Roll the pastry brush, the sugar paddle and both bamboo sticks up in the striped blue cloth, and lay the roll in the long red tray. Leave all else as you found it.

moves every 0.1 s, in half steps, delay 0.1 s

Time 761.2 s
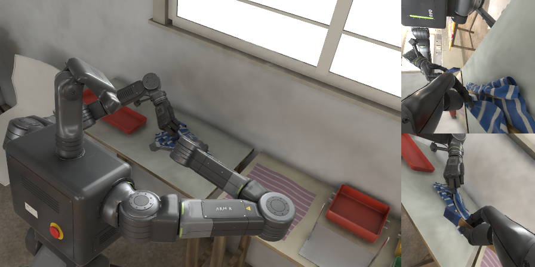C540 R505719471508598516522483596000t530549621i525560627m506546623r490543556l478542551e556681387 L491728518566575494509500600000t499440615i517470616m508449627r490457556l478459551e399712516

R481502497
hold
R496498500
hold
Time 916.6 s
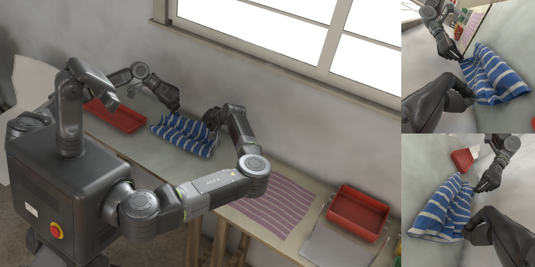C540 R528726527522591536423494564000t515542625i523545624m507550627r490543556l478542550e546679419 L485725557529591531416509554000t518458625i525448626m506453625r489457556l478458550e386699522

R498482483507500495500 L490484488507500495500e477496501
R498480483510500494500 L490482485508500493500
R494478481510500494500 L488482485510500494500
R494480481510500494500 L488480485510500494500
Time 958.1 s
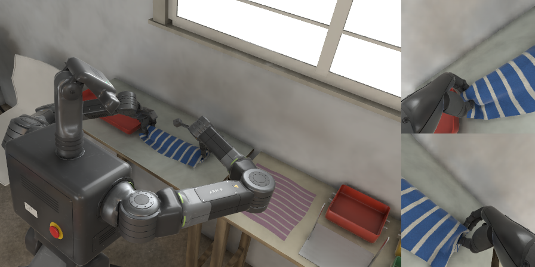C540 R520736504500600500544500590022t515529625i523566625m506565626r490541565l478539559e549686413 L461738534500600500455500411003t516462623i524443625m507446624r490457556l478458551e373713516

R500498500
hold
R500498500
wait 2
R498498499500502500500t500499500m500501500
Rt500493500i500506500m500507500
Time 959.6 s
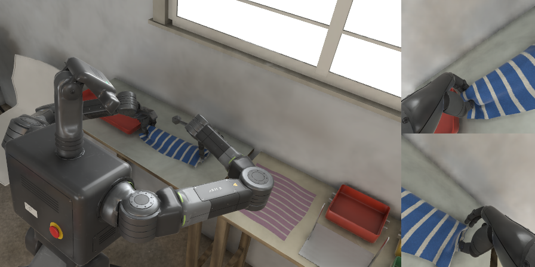C540 R520735504500600500553500585043t514518625i523576625m506576626r490540566l478539559e548686414 L461738534500600500455500411003t516462623i524443625m507446624r490457556l478458551e373713516

R498492495500512500500
R498494495500512500500
R498494495500510500500
R496494495500506500500
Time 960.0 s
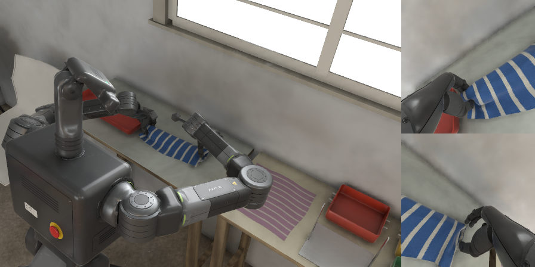C540 R520734503500600500561500580043t514518625i523576625m506576626r490540566l478539559e548686416 L461738534500600500455500411003t516462623i524443625m507446624r490457556l478458551e373713516

R496498495
R496500495
hold
hold
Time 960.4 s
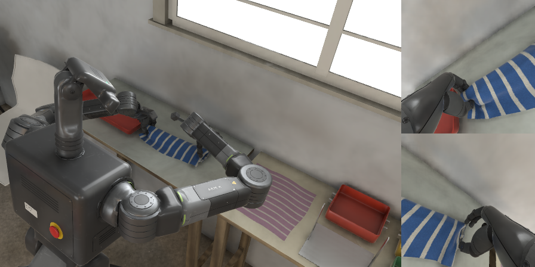C540 R519734503500600500563500578043t514518625i523576625m506576626r490540566l478539559e547686416 L461738534500600500455500411003t516462623i524443625m507446624r490457556l478458551e373713516

hold
R498498499
hold
hold
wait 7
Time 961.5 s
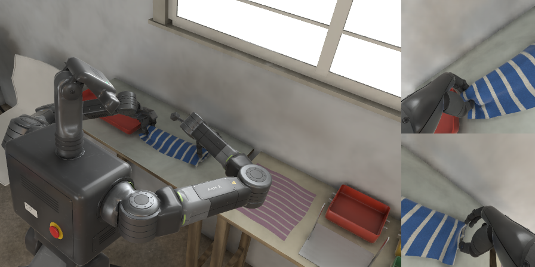C540 R519734503500600500563500578043t514518625i523576625m506576626r490540566l478539559e547686416 L461738534500600500455500411003t516462623i524443625m507446624r490457556l478458551e373713516

hold
hold
hold
hold
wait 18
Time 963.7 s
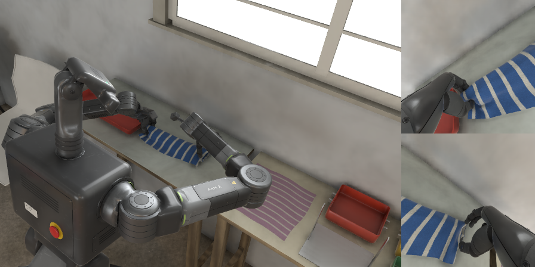C540 R519734503500600500563500578043t514518625i523576625m506576626r490540566l478539559e547686416 L461738534500600500455500411003t516462623i524443625m507446624r490457556l478458551e373713516

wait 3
R500498500t501497500i500503500m500503500
R502500501t501491500i500508500m500509500
R502500505500502500500i500508500
R501500507
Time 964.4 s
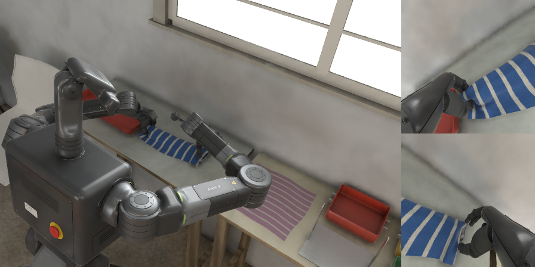C540 R520734503500600500563500578054t515512625i523582625m506582626r490540566l478539559e547686417 L461738534500600500455500411003t516462623i524443625m507446624r490457556l478458551e373713516

R500502509
R502506508
R503510504
R502514501e498500504
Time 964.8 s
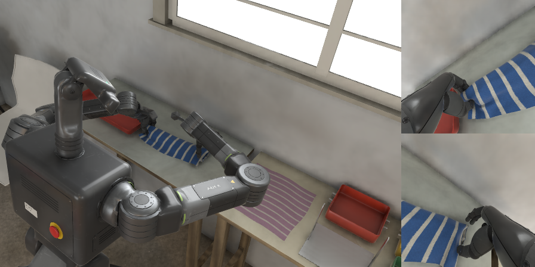C540 R520735505500600500563500577061t515509625i523585625m506585626r490540566l478539559e546686418 L461738534500600500455500411003t516462623i524443625m507446624r490457556l478458551e373713516

R500514500500500500500
R500510500
R501506498
R501504498
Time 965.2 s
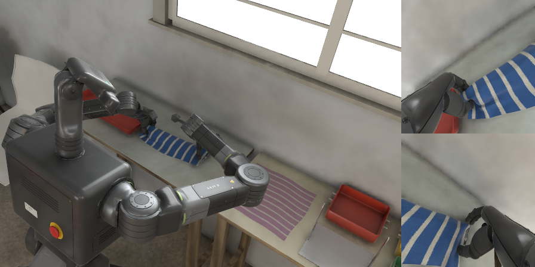C540 R520738506500600500563500577061t515509625i523585625m506585626r490540566l478539559e546687418 L461738534500600500455500411003t516462623i524443625m507446624r490457556l478458551e373713516

hold
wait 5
R499500497
R499502497
R499504497
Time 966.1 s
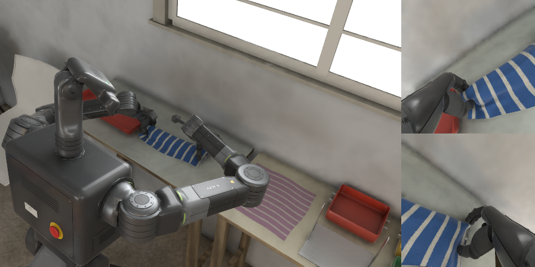C540 R520738506500600500563500577061t515509625i523585625m506585626r490540566l478539559e546687418 L461738534500600500455500411003t516462623i524443625m507446624r490457556l478458551e373713516

R499504497
R499504497t499499499
R498506499
hold
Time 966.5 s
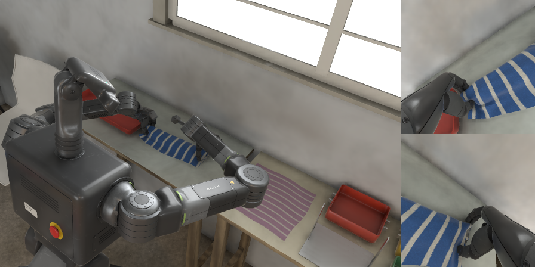C540 R520739506500600500563500577061t515509624i523585625m506585626r490540566l478539559e546688418 L461738534500600500455500411003t516462623i524443625m507446624r490457556l478458551e373713516

hold
R499504497t500499500m501501500
Rt500501501i500499500m501500500
Rt500506501i500495500m500495500
R498504495m500495500
Rt500505500i500495500m500495500
R498504495i500495500m500495500
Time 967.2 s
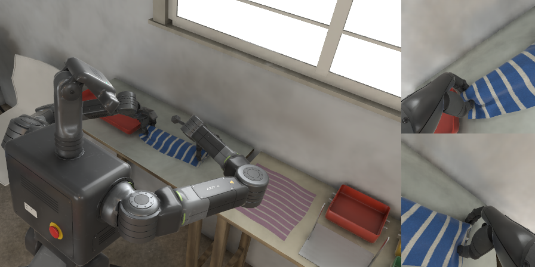C540 R520739506500600500563500577056t515510625i523581625m506581625r490540566l478539559e546688418 L461738534500600500455500411003t516462623i524443625m507446624r490457556l478458551e373713516

R498504495t500504500i500495500m500495500
R499504493t500505500i500495500m500495500
R499504493t500505500i500495500m500495500
R498504495t500505500i500495500m500495500
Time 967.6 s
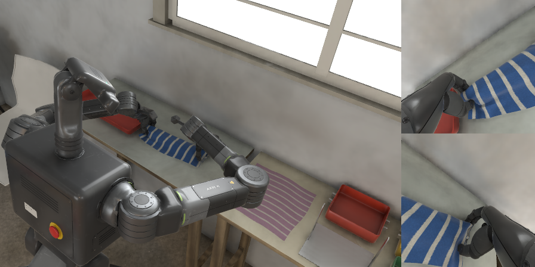C540 R519739505499600500563501577047t515513624i523575625m506575625r490540566l478539559e546688418 L461738534500600500455500411003t516462623i524443625m507446624r490457556l478458551e373713516

R498504495t500505500i500495500m500495500
R498504495t500505500i500495500m500495500
R499504493t500506500i500495500m500495500
R499504493t500506500i500495500m500495500
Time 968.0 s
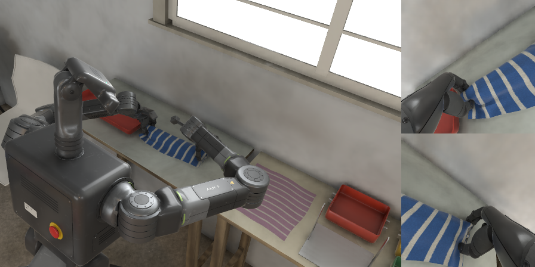C540 R519739504499600500563501577038t515515625i523569625m506568625r490540566l478539559e546688418 L461738534500600500455500411003t516462623i524443625m507446624r490457556l478458551e373713516

R499504493t500506500i500495500m500495500
Rt500506500i500495500m500495500
R498504495t499507500i500495500m500495500
R499504493t499507500i500494500m500495500
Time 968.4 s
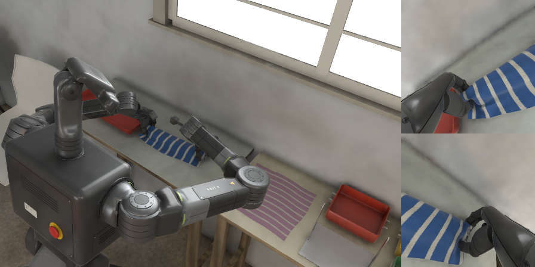C540 R519739504499600500563500577029t516519625i524563626m506562625r490540566l478539559e546688417 L461738534500600500455500411003t516462623i524443625m507446624r490457556l478458551e373713516

Rt500508500i500494500m500495500
R499506493t500508500i500494500m500495500
Rt500508500i500493500m500495500
R499504493t500509499i500493499m500494500
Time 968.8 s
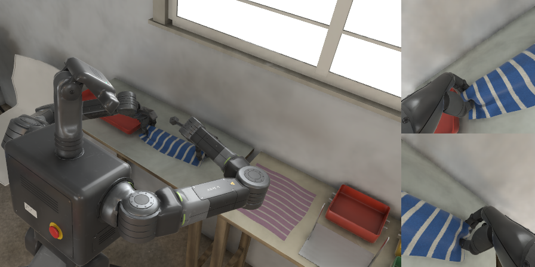C540 R518739503499600500563500577017t515524625i524557626m506556626r490540566l478539559e547688417 L461738534500600500455500411003t516462623i524443625m507446624r490457556l478458551e373713516

Rt500504499i500492499m500494500
R498504495i500493498m500494499 Lt500495499
R498504495t499507499i499497499m500499499
Rt500511498i498497499m500499498r500500498l501501499
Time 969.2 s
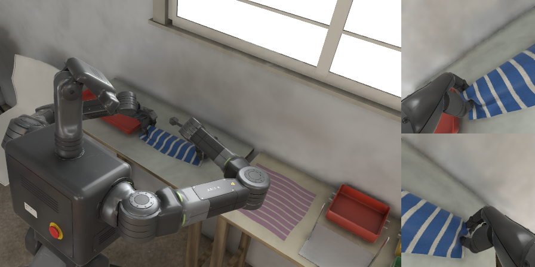C540 R518739502500600500563500577006t516529625i525550625m506549626r490540566l478539559e547688417 L461738534500600500455500411003t516462623i524443625m507446624r490457556l478458551e373713516

Rt500514497i498496499m499498498r500500497l501501497 Li499504500m499503499
Rm499497498r500500497
Rt500510497i498495498m500496499r500500497l501500497 Li499504499
R501504498i498494498r500500497 Lt500494498i500504498m500504498
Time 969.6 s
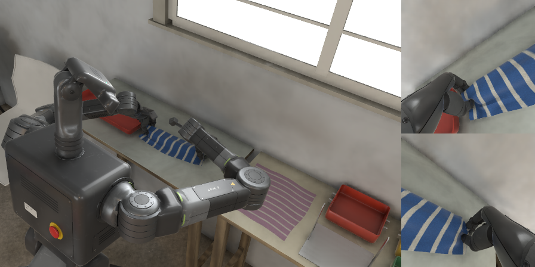C540 R518739502500600500563500577000t516535624i524549625m506548624r490540563l479540557e547688417 L461738534500600500455500411002t515462624i523444625m506446625r490457556l478458551e373713516

Rr500500497l500500498 Lm500504499
Rr500500497l500500498
R499504497t500510497m499497499l500500498 Li499504499
Rr500501497l500501498
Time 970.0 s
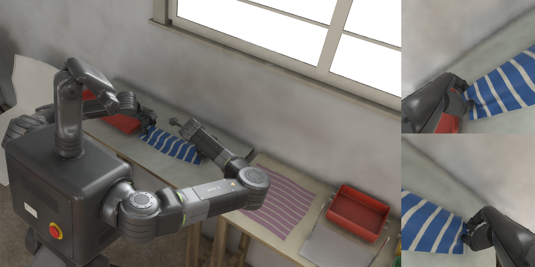C540 R518739502500600500563500577000t516535624i523549625m506546624r490540559l479540554e547688417 L461738534500600500455500411002t515462624i524444625m506447625r490457556l478458551e373713516

hold
Rl500501499
Rr499501499l500501499
hold
Rr500501499l500501499
Rr500502499
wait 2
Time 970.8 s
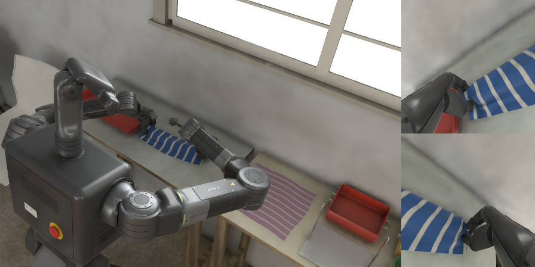C540 R518739502500600500563500577000t515536624i523549625m506546624r490543556l478542551e547688417 L461738534500600500455500411002t515462624i524444625m506447625r490457556l478458551e373713516

hold
hold
hold
hold
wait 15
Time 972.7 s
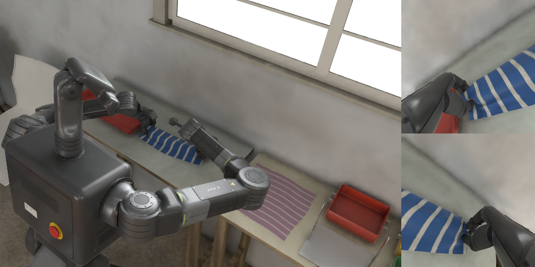C540 R518739502500600500563500577000t515536624i523549625m506546624r490543556l478542551e547688417 L461738534500600500455500411002t515462624i524444625m506447625r490457556l478458551e373713516

hold
hold
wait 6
Rt501512497i498493498m500497498 Lt501492498i499505499m500504498
Rt501516495i498491497m500495497 Lt501486495i498507497m500507496
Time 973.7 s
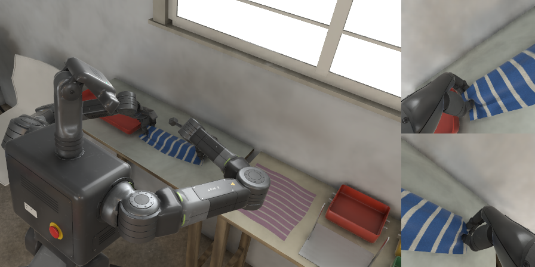C540 R518739502500600500563500577000t515536624i523549625m506546624r490543556l478542551e547688417 L461738534500600500455500411002t515462624i524444625m506447625r490457556l478458551e373713516

R499502497t501517494 Lt501485494i498508497
R499500497i497491496m499493496
R499496497t501517494 L501496498
R499492497 L501494498t501485495m499507497
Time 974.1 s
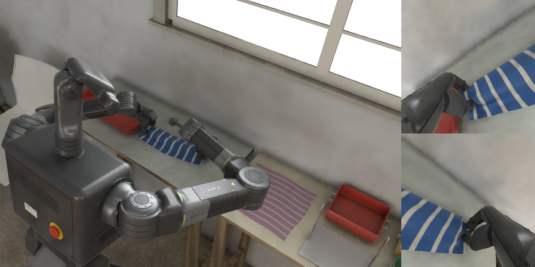C540 R518739502500600500563500577000t515536624i524548625m507546624r490543556l478542551e547688417 L461738534500600500455500411001t516462623i523445625m507447625r490457556l478458551e373713516

R499488497 L501490498
R498486499 L502486496
R496484498 L502484496
R496484498 L504484497t501484494i499509497m499508496
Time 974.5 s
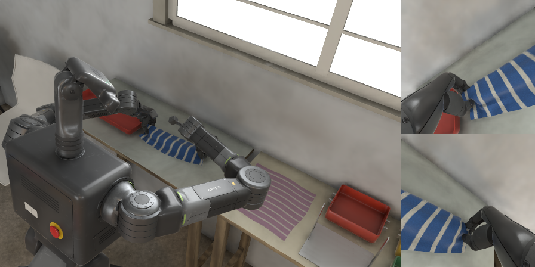C540 R518737502500600500563500577000t515537624i524548625m506546624r490543556l478542551e547688417 L461737534500600500455500411001t516462624i523444625m507447625r490457556l478458551e374712516

R496484498 L503484499
R498482499 L501486498
R498480499 L499486497
R499482497 L499486497
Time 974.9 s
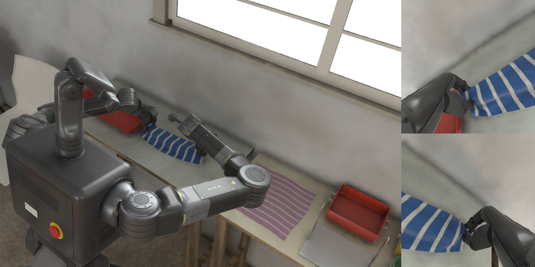C540 R517734502500600500563500577000t515537624i524548625m506546624r490543556l478542551e547686417 L462734534500600500455500411001t516462624i524445625m506447625r490457556l478458551e375711517

R499488497
hold
hold
hold
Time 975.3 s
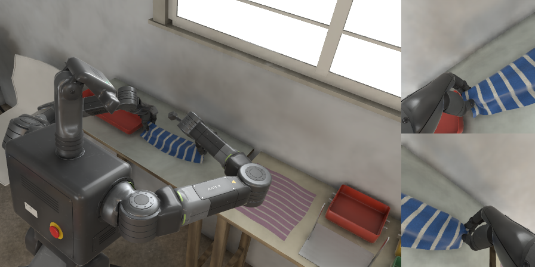C540 R517733502500600500563500577000t515537624i524548625m506546624r490543556l478542551e547685417 L462733534500600500455500411001t516462624i524445625m506448625r490457556l478458551e375711517

hold
R499496497 L498494499
R499494497 L498492499
R498490499 L498488499500502500500
R498486499 L500486500
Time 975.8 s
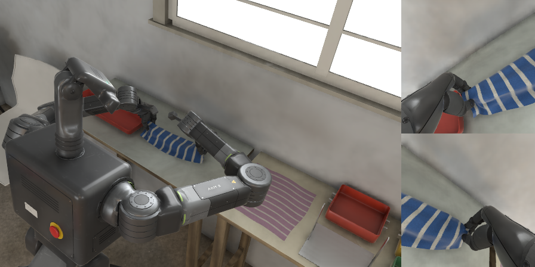C540 R517732502500600500563500577000t515537624i524548625m506546624r490543556l478542551e547685417 L461733534500600500455500411001t516462624i524445625m506448625r490457556l478458551e375711517

R498482499 L500480500500504500500
R497478496 L500476500
R497476496500502500500 L501472503500504500500
R497474496 L501472503
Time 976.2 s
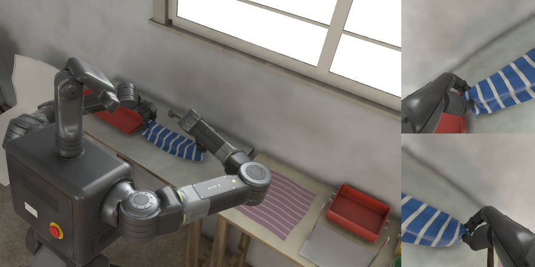C540 R517730502500600500563500577000t515537624i524548625m506546624r490543556l478542551e547684417 L461730534500600500453500412001t516462624i524445625m506448625r490457556l478458551e376709518

R496474498 L502474505500504500500
R495474497498502499500e498482508 L502474505500504500500
R494474499e495482509 L502472508501504498500
R494474499500504500500e495484509 L500472509501506498500
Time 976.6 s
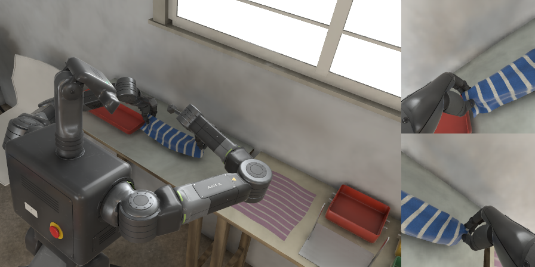C540 R516725502500600500564500577000t515537624i524548625m506546624r490543556l478542551e547682418 L462725536500600500451500413001t516462624i524445625m506448625r490457556l478458551e377707519

R494474499 L499474511500506500500
R492476498500504500500 L499478511500506500500
R490476502 L499478511
R486480504 L495482513
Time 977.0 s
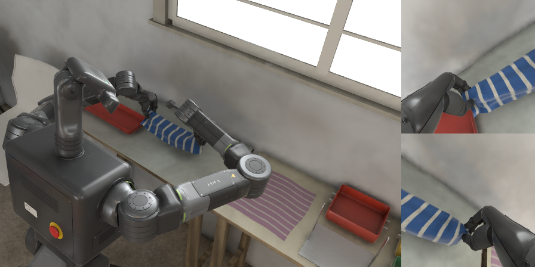C540 R515720502500600499566500575000t515537624i524548625m506546624r490543556l478542551e546679420 L462720538500600500448500415000t516462624i524445625m506448625r490457556l478458551e377705520

R486486504 L492486511
R489492503 L493490510
R492494502 L494492506
R495494502 L496494503
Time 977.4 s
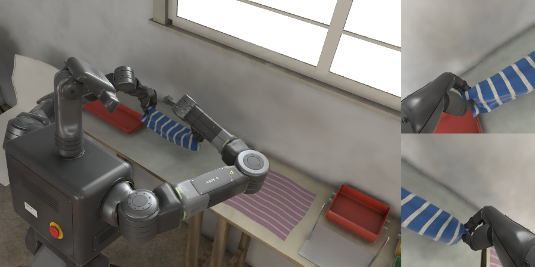C540 R513718503500600499567501575000t515537624i524548625m506546624r490543556l478542551e545677422 L461718541501600500447500415000t516462624i524445625m506448625r490457556l478458551e376703520

hold
L498496499
hold
hold
hold
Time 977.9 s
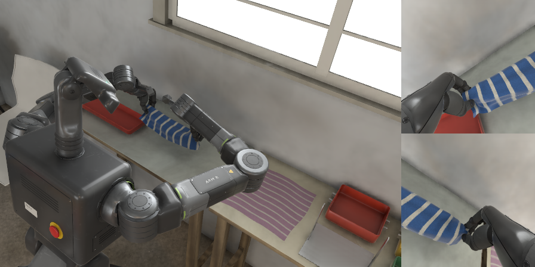C540 R512717503500600499567501575000t515537624i524548625m506546624r490543556l478542551e544677423 L460717541501600500447500415000t516462624i524445625m506448625r490457556l478458551e375703520

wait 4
B500501500
B500502500
B500503500
B500504500
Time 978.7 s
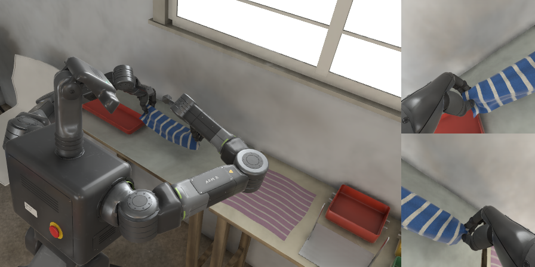C540 R512717504500600499567501575000t515537624i524548625m506546624r490543556l478542551e544677423 L460717541501600500447500415000t516462624i524445625m506448625r490457556l478458551e375703521

B500505500
B500506500
B500507500
B500508500
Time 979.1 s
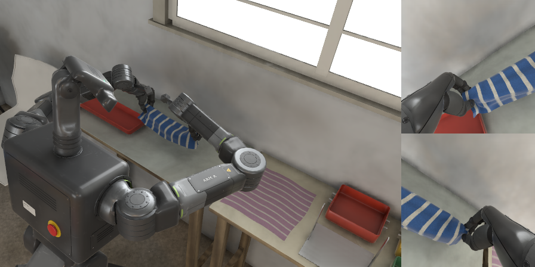C540 R510717505500600499567501575000t515537624i524548625m506546624r490543556l478542551e542677424 L459717543501600500447500415000t516462624i524445625m506448625r490457556l478458551e373703522

B500509500
B500510500
B500510500
B500510500
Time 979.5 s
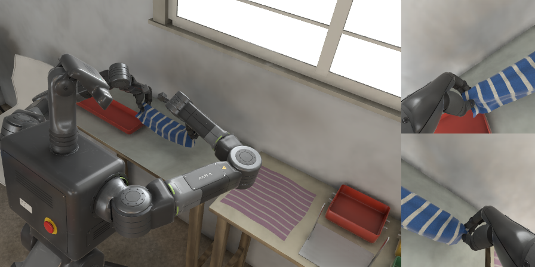C540 R507717507500600499567501575000t515537624i524548625m506546624r490543556l478542551e540677426 L456717545501600500447500415000t516462624i524445625m506448625r490457556l478458551e371703524

B500511500
B500511500
B500511500
B500511500
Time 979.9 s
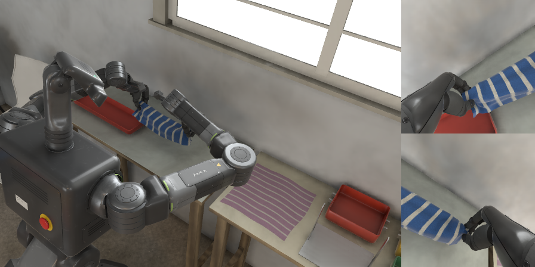C540 R504717509500600499567501575000t515537624i524548625m506546624r490543556l478542551e536677429 L452717547501600500447500415000t516462624i524445625m506448625r490457556l478458551e367703526

B500512500
B500511500
B500511500
B500510500
